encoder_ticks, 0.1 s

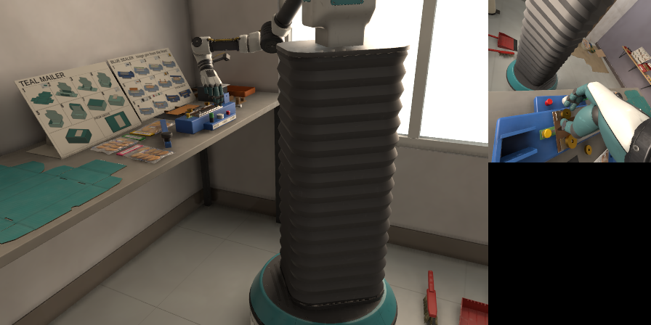R joints 14 42 70 74 -106 -114, 338 -449 865, 0 0 -100, -26 96 0, 25, tips 15 27 124, 24 67 125, 6 67 125, -10 42 57, -22 42 51. Torso joints 459. Base. Camera 398 1229 1277, -9 -92 -38, -99 12 -5
2213,2529,2848,2890,839,756,25,15,27,124,24,67,125,6,67,125,-10,42,57,-22,42,51,459,0,0,2048

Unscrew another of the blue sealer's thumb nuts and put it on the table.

2074,2624,2950,3047,1079,1011,30,16,24,125,24,69,126,6,69,125,-10,41,63,-22,40,55,459,0,0,2048
